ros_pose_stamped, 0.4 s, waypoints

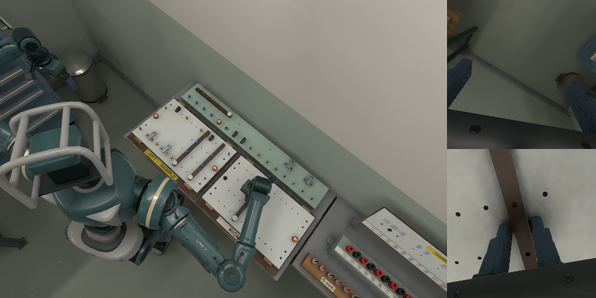R 222 -522 4, -1 -2 -100, -37 -93 2, 25. L 339 362 194, 0 0 -100, 0 100 0, 110. Base. Camera -59 -402 1047, 40 6 -91, 34 -94 9
right_pose: {position: {x: 0.2219, y: -0.5221, z: 0.0040}, orientation: {x: 0.982, y: -0.187, z: -0.002, w: 0.010}}
right_gripper: {position: 0.0250}
left_pose: {position: {x: 0.3392, y: 0.3617, z: 0.1942}, orientation: {x: 0.000, y: -1.000, z: 0.000, w: 0.000}}
left_gripper: {position: 0.1100}
base: {forward: 0.0000, left: 0.0000, turn_left: 0.000}

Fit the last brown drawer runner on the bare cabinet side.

right_pose: {position: {x: 0.2219, y: -0.5220, z: 0.0110}, orientation: {x: 0.982, y: -0.187, z: -0.001, w: 0.010}}
right_gripper: {position: 0.0315}
left_pose: {position: {x: 0.3392, y: 0.3619, z: 0.1946}, orientation: {x: 0.000, y: -1.000, z: 0.000, w: 0.000}}
base: {forward: -0.0001, left: 0.0001, turn_left: 0.000}
